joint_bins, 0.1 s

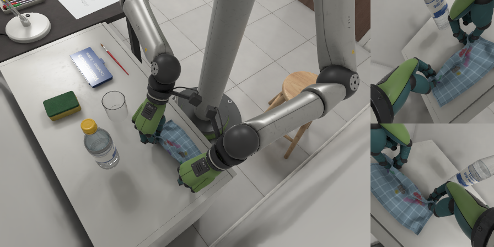R joints 61 -9 -86 60 34 -66 68, 556 191 24, -12 4 -99, 98 18 -11, 0, tips 16 44 122, 23 56 125, 6 56 124, -10 43 56, -22 42 51. L joints 24 45 -23 86 55 -65 -7, 563 351 24, -13 0 -99, -93 35 12, 0, tips 16 -42 122, 24 -55 124, 6 -54 124, -10 -43 56, -22 -42 51. Camera 749 451 684, -38 -31 -87, -71 70 6

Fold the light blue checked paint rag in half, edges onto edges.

128 128 128 128 128 128 128 0 128 121 130 129 132 129 128 132 129 128 128 129 128 127 129 128 128 128 128 128 128 128 0 128 134 130 128 123 129 128 123 129 128 129 131 128 128 129
